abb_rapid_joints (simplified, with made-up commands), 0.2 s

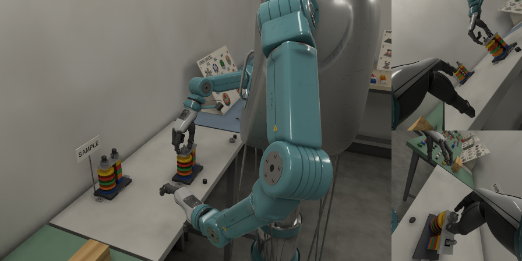R joints 21 23 -54 97 40 -55 -18, 351 -20 125, 0 1 -100, 40 92 0, 23, tips 15 20 125, 15 73 125, 6 43 74. L joints -20 48 -40 86 35 37 -5, 274 250 82, 55 -33 -77, -66 40 -64, 96, tips 15 12 123, 21 -106 124, 4 -106 125. Torso joints 504. Base. Camera -36 970 710, 30 -85 -44, -94 -33 0
T_ROB_R: MoveAbsJ [21.4,22.5,-54.2,97.1,40.0,-55.1,-17.6], v10, fine, tool0;
T_ROB_R: g_MoveTo 23.1;
T_ROB_R: Set_thumb [14.9,20.3,124.6];
T_ROB_R: Set_index [15.1,73.5,125.5];
T_ROB_R: Set_middle [6.5,43.3,74.4];
T_ROB_L: MoveAbsJ [-20.2,47.6,-39.8,85.8,34.7,37.1,-4.9], v10, fine, tool0;
T_ROB_L: g_MoveTo 96.0;
T_ROB_L: Set_thumb [15.2,12.0,123.1];
T_ROB_L: Set_index [21.2,-105.7,124.2];
T_ROB_L: Set_middle [4.1,-106.2,125.3];
Set_torso [503.7];
Set_base [0.0,0.0,0.0];

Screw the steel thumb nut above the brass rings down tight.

T_ROB_R: MoveAbsJ [20.5,22.2,-53.7,98.0,37.1,-55.8,-14.8], v20, fine, tool0;
T_ROB_R: g_MoveTo 23.0;
T_ROB_R: Set_thumb [15.0,20.1,124.5];
T_ROB_R: Set_index [15.1,73.6,125.4];
T_ROB_R: Set_middle [6.5,43.3,74.2];
Set_base [-0.1,0.1,0.0];
